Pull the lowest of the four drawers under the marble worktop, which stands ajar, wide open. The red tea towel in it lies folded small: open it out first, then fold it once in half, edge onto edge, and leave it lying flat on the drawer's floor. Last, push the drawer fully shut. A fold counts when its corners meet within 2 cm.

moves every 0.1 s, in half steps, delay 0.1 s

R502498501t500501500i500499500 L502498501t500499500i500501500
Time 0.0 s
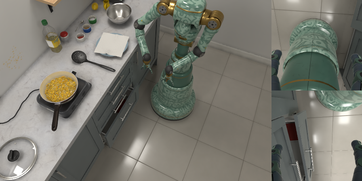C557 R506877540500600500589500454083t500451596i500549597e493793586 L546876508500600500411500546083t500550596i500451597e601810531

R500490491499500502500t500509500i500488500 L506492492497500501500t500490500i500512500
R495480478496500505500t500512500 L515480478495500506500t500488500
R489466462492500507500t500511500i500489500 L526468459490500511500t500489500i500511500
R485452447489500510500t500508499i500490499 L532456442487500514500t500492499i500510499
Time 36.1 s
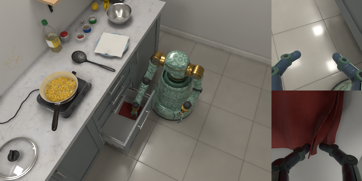C557 R474996492484597481589506454011t500487596i500509596e507918545 L564933451450576458436500577040t500525597i500475597e618921519

R500500500t500490500i500513501
R502502501t500496500i500506500
Rt500491500i500511500
R500500500t500496500i500505500
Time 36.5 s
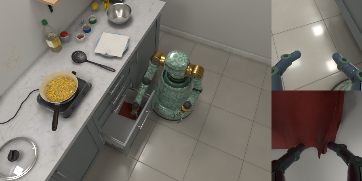C557 R474996492484597481589506454029t500479597i500519597e507918545 L564933451450576458436500577040t500525597i500475597e618921519

R500500500t500492500i500509500
hold
hold
hold
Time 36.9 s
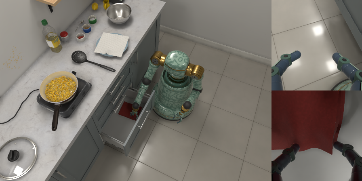C557 R474997492484597481589506454045t500472597i500528597e507918544 L564933451450576458436500577040t500525597i500475597e618921519

hold
hold
R513494493
R524490485
R525488482
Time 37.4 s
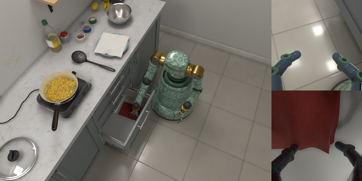C557 R476996490484597481589506454046t500471597i500528597e508919545 L564933451450576458436500577040t500525597i500475597e618921519

R522490484
R514494491
hold
hold
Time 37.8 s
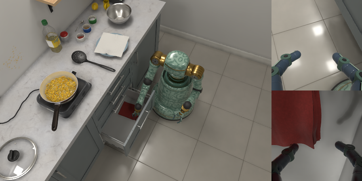C557 R479995488484597481589506454046t500471597i500528597e509919544 L564933451450576458436500577040t500525597i500475597e618921519

hold
R501500512501500503500t500512500i500488500
R502500522503500506500
R503502524503500506500t500512500i500488500
R503502520502500505500t500505499i500493499
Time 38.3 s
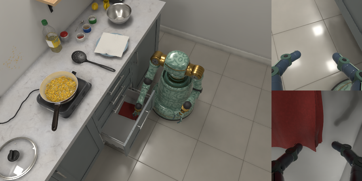C557 R479995491481597483589509454027t500481597i500519597e510920547 L564933451450576458436500577040t500525597i500475597e618921519

Rt500516494i500478491
Rt500506498i500491497
Rt500517493i500477488
Rt500495503i500507504
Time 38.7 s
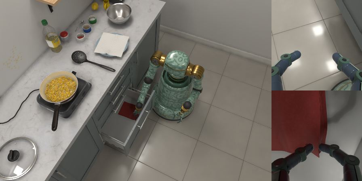C557 R480996493480596483588511455001t500493593i500504593e511920548 L564933451450576458436500577040t500525597i500475597e618921519

hold
hold
R501504503i500506502
R501510503
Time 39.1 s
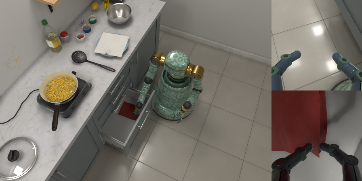C557 R479996493480596483588510454011t500488596i500510596e511920548 L564933451450576458436500577040t500525597i500475597e618921519

R500514500
R500514500
R502512501
R500512500
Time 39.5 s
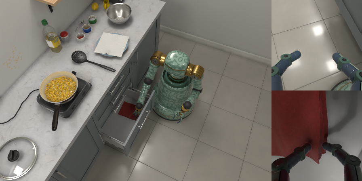C557 R479999493480596483588510454013t500488596i500512597e510919545 L564933451450576458436500577040t500525597i500475597e618921519

hold
hold
hold
R498500504499500497500t500497500i500504501
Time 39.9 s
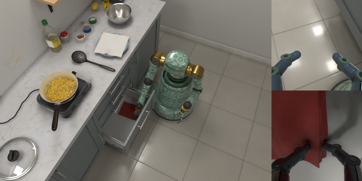C557 R479999493480596483588510454013t500488596i500511596e510919544 L564933451450576458436500577040t500525597i500475597e618921519

R495500504t500494500i500508501
R494500503499500497500t500494500i500509500
R494500503497500496500t500495500i500510500
R494500506497500496500t500495500i500512500
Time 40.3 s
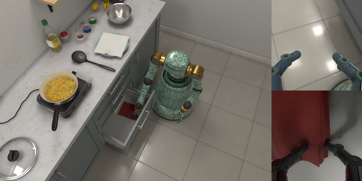C557 R478999493482597482589508454022t500483596i500515596e509919544 L564933451450576458436500577040t500525597i500475597e618921519

R494498506t500494500i500513501
R493498505499500497500t500494500i500513501
R494500503t500494500i500513500
R495500504t500495500i500512500
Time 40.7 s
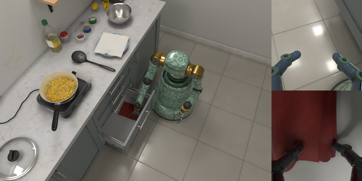C557 R477999494484597481589505454038t500476596i500526596e508919545 L564933451450576458436500577040t500525597i500475597e618921519

R495500504t500494500i500513499
R495500504498500499500i500511500
R495500504499500497500t500494500i500511499
R495498504498500495500i500508500
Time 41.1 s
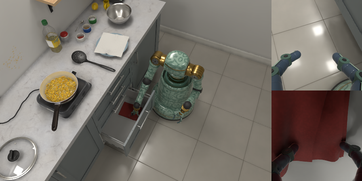C557 R476999495485597480589504454055t500470596i500536596e507918545 L564933451450576458436500577040t500525597i500475597e618921519

R496496503496500491500i500505500
R497494501496500491500i500498501
R499494502495500493500t500502500i500497501
R501494503494500490500t500501500i500495501
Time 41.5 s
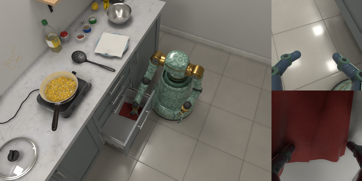C557 R475999495491597478589498454063t500467596i500541596e505918546 L564933451450576458436500577040t500525597i500475597e618921519

R502494501494500490500t500499500i500496501
R500494500494500490500t500496500i500496500
R500494500496500491500
R500496500497500494500
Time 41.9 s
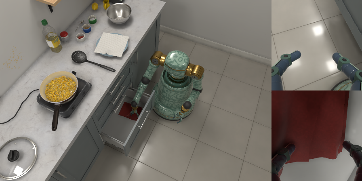C557 R475999495498596474588489454059t500466596i500536597e504918546 L564933451450576458436500577040t500525597i500475597e618921519

hold
R502498501
hold
Rt500503500i500496500
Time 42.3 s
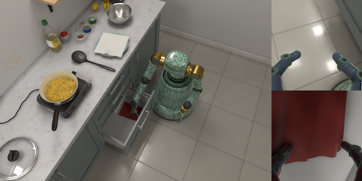C557 R475999495500596473588487454060t500465596i500535596e504917546 L564933451450576458436500577040t500525597i500475597e618921519

R498498504t500505500i500491500
R494498503498500499500t500504500i500495500
R493498505497500496500i500496500
R493498505t500507500i500495500
R494500503501500503500t500501500i500492500
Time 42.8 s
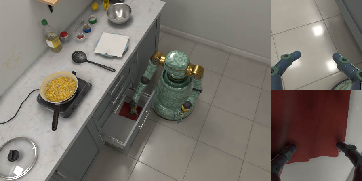C557 R474999496502596472588485455049t500469596i500529596e503917546 L564933451450576458436500577040t500525597i500475597e618921519

R494500503503500506500t500501500i500495500
R496500503505500507500t500504500i500495500
R496500503506500510500
R499500502504500509500t500505500
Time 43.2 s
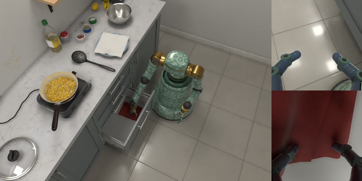C557 R473999496497597474588490454038t500474596i500523596e503917546 L564933451450576458436500577040t500525597i500475597e618921519

R499500502503500508500t500502500i500497500
R499500502503500508500t500508499i500488498
R499500502505500507500t500502500i500497500
R499498502503500506500t500509498i500489497
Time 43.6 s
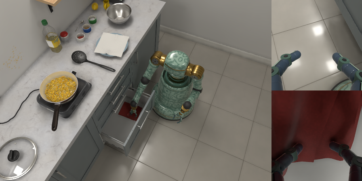C557 R472999497491597477589497454026t500480596i500516596e504917546 L564933451450576458436500577040t500525597i500475597e618921519

R499498502502500505500t500503501i500501501
R496498503503500504500t500504499i500495499
R496498503t500502501i500501502
R495498504t500503499i500496499
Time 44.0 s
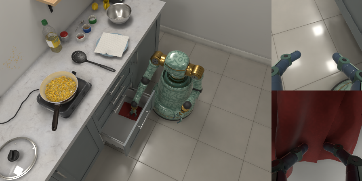C557 R471999497488597479589501454017t500485596i500513596e504917546 L564933451450576458436500577040t500525597i500475597e618921519

R495498504499500502500t500508498i500488496
R496498503t500514494i500479490
R496498503t500514494i500480489
R495498504t500511495i500486492
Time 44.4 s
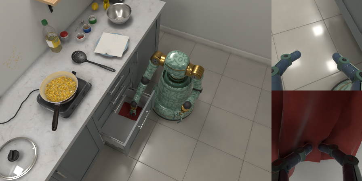C557 R470999497487597479589502454000t500493593i500502592e504917546 L564933451450576458436500577040t500525597i500475597e618921519

R495498504
R496496503499500497500i500486492
R496496503t500511495
Ri500485492
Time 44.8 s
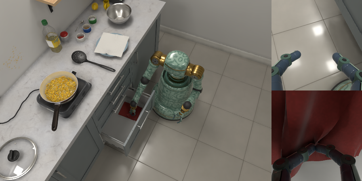C557 R469999498489597479589500454000t500494594i500502593e503917546 L564933451450576458436500577040t500525597i500475597e618921519

hold
Ri500484491
Rt500512494i500484490
hold
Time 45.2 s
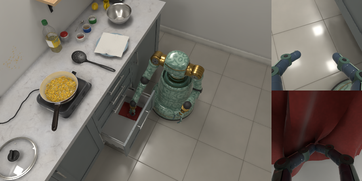C557 R469999498489597479589500454000t500495594i500500593e503917546 L564933451450576458436500577040t500525597i500475597e618921519

Rt500512494
Ri500485490
hold
R500496500t500512493
R504484497
R508472497
R510466498
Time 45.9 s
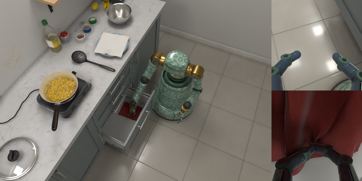C557 R470997498489597479589500454000t500495595i500500593e503917549 L564933451450576458436500577040t500525597i500475597e618921519

R509464496
R507468495
R506474497
R504484500
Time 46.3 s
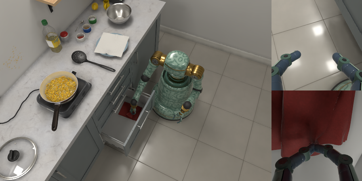C557 R472991497489597479589500454000t500495595i500500593e504918554 L564933451450576458436500577040t500525597i500475597e618921519

hold
hold
hold
R501480494496506498500
R501460489495510497500e509504509
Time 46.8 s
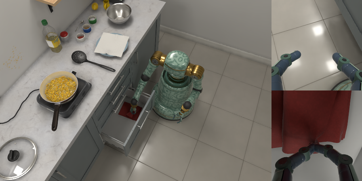C557 R472990497489597479589500454000t500495595i500500593e504918555 L564933451450576458436500577040t500525597i500475597e618921519

R502452488494512499500
R500448487496514500500
R499446486496516500500
R498448483496516500500
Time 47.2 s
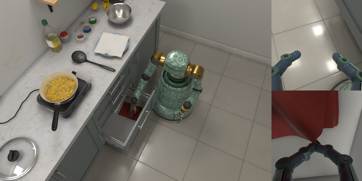C557 R472979494487596476584497445000t500495595i500500593e506919557 L564933451450576458436500577040t500525597i500475597e618921519

R498444478496518500500
R498440474496520500500
R495438470498520499500
R494436468500522500500
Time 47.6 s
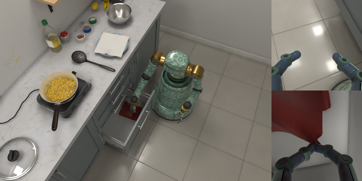C557 R471967489484596475575495434000t500495595i500500593e506919555 L564933451450576458436500577040t500525597i500475597e618921519

R493436467499522502500
R491436466499524502500
R494436465499524502500i500485490
R494436465498526504500
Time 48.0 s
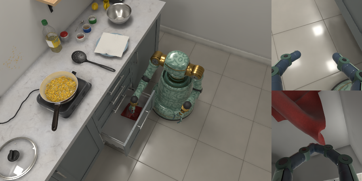C557 R469953481479595478562495422000t500495595i500500593e505918546 L564933451450576458436500577040t500525597i500475597e618921519

R494440465498530504500
R495442466495534504500t500501502i500502504e508490446
R497448467494534506500
R498454470496536507500t500502501i500501503
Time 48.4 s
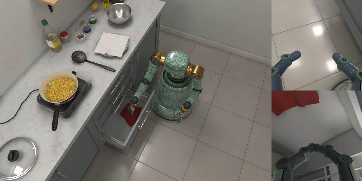C557 R468941474472594481543495410000t500494596i500502595e506916536 L564933451450576458436500577040t500525597i500475597e618921519

R497458471496536507500t500503499i500498499
R498460474494532506500t500510495i500487493
R499476484495518504500t500515491i500480486
Rt500507497i500492496
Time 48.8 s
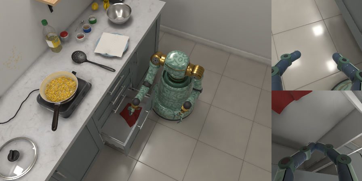C557 R467932467464592486520493402000t500495597i500502596e507913528 L564933451450576458436500577040t500525597i500475597e618921519

Rt500505498i500494498
Rt500504498i500495498
R503502508501496498500t500501499i500498499
R504510518503490495500t500491500i500509500
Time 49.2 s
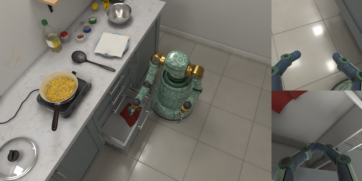C557 R468933468464592486520493402000t500494597i500502597e507913528 L564933451450576458436500577040t500525597i500475597e618921519

R505520530505480491500t500482500i500521501
R508530540506474489500t500481500i500523501
R510534546507470488500i500518500
R509534548507468486500i500509499
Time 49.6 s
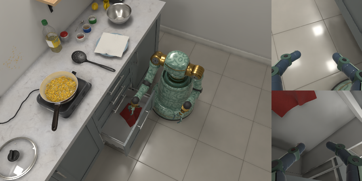C557 R469939475473595484537495407035t500476597i500522598e506916537 L564933451450576458436500577040t500525597i500475597e618921519

R510538546507468486500i500503499
R513542543509468487500
R515548540510468489500
R517554536509468491500
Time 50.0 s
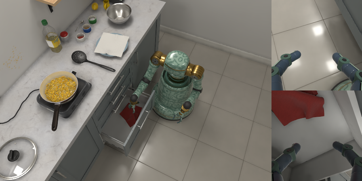C557 R472948485486598486558497419040t500474597i500525597e505918546 L564933451450576458436500577040t500525597i500475597e618921519

R518560534510468494500
R519564533510468494500
R518562530510468494500
R519558528510468494500
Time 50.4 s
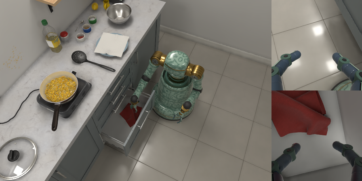C557 R476962492494599491576499435040t500474597i500525597e505918553 L564933451450576458436500577040t500525597i500475597e618921519

R515548524507474495500
R509532516504484497500
R507518508503492499500
R503506504503496499500
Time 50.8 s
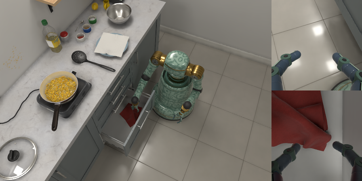C557 R478970496498600495584499446040t500474597i500525597e505918555 L564933451450576458436500577040t500525597i500475597e618921519

hold
hold
Rt500499500i500501500
R498504499499492502500t500497500i500503500
R496512500497482501500
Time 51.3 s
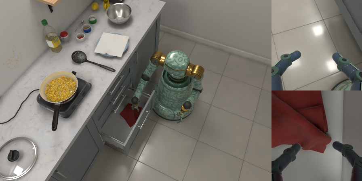C557 R478970496498600495585499447041t500474597i500525597e504918555 L564933451450576458436500577040t500525597i500475597e618921519

R491520500496470503500i500503500e493498496
R489526499496462503500
R488530498496458503500
R488532498495456504500
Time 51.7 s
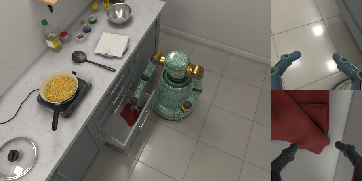C557 R476976495498600493595500469046t500471597i500528597e502917554 L564933451450576458436500577040t500525597i500475597e618921519

R487532500495454504500
R488532498496454503500
R488532498496456503500
R488530498496460503500
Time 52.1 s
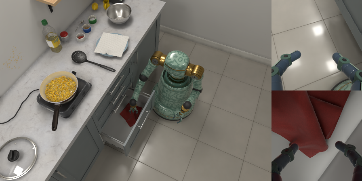C557 R473983495499599489600502503046t500471597i500528597e498916551 L564933451450576458436500577040t500525597i500475597e618921519

R491528500496468503500
R494528499498478504500
R498526499499488502500
R499526502500494500500
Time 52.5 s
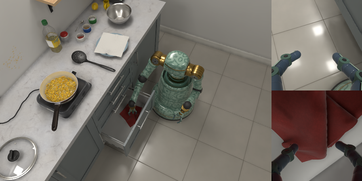C557 R471990494499599487597504524046t500471597i500529597e497915547 L564933451450576458436500577040t500525597i500475597e618921519

R499524502
R500524500
R500522500
R502520501t500505500i500495500
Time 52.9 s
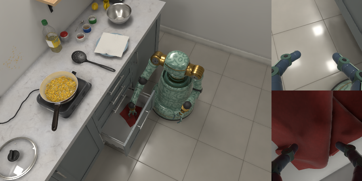C557 R471996494500599487597504525046t500471597i500529597e498914540 L564933451450576458436500577040t500525597i500475597e618921519

hold
R502502501t500505500i500495500
Rt500505500i500495500
Rt500505500i500495500
